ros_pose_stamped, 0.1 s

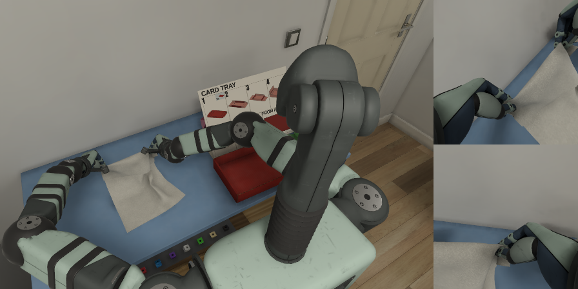R 686 73 131, 40 46 -79, 87 -46 17, 0, tips 13 33 105, 19 43 106, 4 39 106, -10 38 102. L 685 253 133, 15 -28 -95, -96 20 -21, 0, tips 13 -34 104, 18 -44 106, 4 -38 105, -10 -38 102. Base. Camera -87 206 911, 62 -33 -71, -47 -88 0
right_pose: {position: {x: 0.6863, y: 0.0728, z: 0.1305}, orientation: {x: -0.798, y: -0.511, z: -0.308, w: 0.090}}
right_gripper: {position: 0.0000}
right_thumb: {thumb_x: 0.0133, thumb_y: 0.0335, thumb_z: 0.1046}
right_index: {index_x: 0.0186, index_y: 0.0428, index_z: 0.1058}
right_middle: {middle_x: 0.0035, middle_y: 0.0392, middle_z: 0.1059}
right_ring: {ring_x: -0.0101, ring_y: 0.0381, ring_z: 0.1023}
left_pose: {position: {x: 0.6854, y: 0.2526, z: 0.1332}, orientation: {x: 0.612, y: -0.774, z: 0.158, w: 0.028}}
left_gripper: {position: 0.0000}
left_thumb: {thumb_x: 0.0134, thumb_y: -0.0342, thumb_z: 0.1044}
left_index: {index_x: 0.0181, index_y: -0.0435, index_z: 0.1059}
left_middle: {middle_x: 0.0037, middle_y: -0.0384, middle_z: 0.1047}
left_ring: {ring_x: -0.0103, ring_y: -0.0378, ring_z: 0.1025}
base: {forward: 0.0000, left: 0.0000, turn_left: 0.000}

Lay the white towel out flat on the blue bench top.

right_pose: {position: {x: 0.6865, y: 0.0726, z: 0.1275}, orientation: {x: -0.798, y: -0.511, z: -0.308, w: 0.090}}
right_thumb: {thumb_x: 0.0190, thumb_y: 0.0721, thumb_z: 0.0794}
right_index: {index_x: 0.0144, index_y: 0.0174, index_z: 0.0915}
right_middle: {middle_x: 0.0045, middle_y: 0.0272, middle_z: 0.0983}
right_ring: {ring_x: -0.0101, ring_y: 0.0387, ring_z: 0.1023}
left_pose: {position: {x: 0.6849, y: 0.2530, z: 0.1300}, orientation: {x: 0.612, y: -0.775, z: 0.158, w: 0.028}}
left_thumb: {thumb_x: 0.0186, thumb_y: -0.0724, thumb_z: 0.0793}
left_index: {index_x: 0.0149, index_y: -0.0177, index_z: 0.0916}
left_middle: {middle_x: 0.0046, middle_y: -0.0269, middle_z: 0.0975}
left_ring: {ring_x: -0.0103, ring_y: -0.0384, ring_z: 0.1025}
base: {forward: 0.0000, left: 0.0001, turn_left: 0.000}
